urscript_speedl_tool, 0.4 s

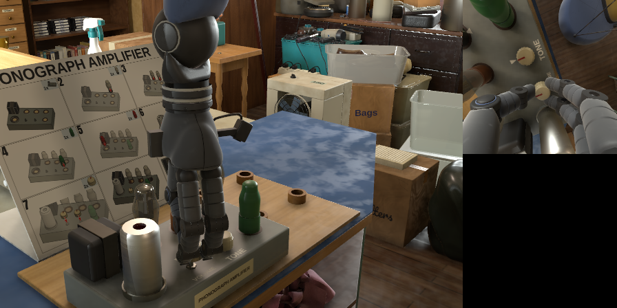R -51 365 610, 0 100 -9, 39 -8 -92, 11, tips 0 -17 175, 15 17 177, -15 17 178. Camera 458, 0 37 93, 100 0 0

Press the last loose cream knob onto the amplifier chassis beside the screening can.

speedl(in_tool([0.000, -0.005, 0.003, -0.02, -0.03, -0.02]), a=5)
rq_move(255)
set_thumb([0.000, 0.000, 0.000])
set_index([0.000, 0.000, 0.000])
set_middle([0.000, 0.000, 0.000])
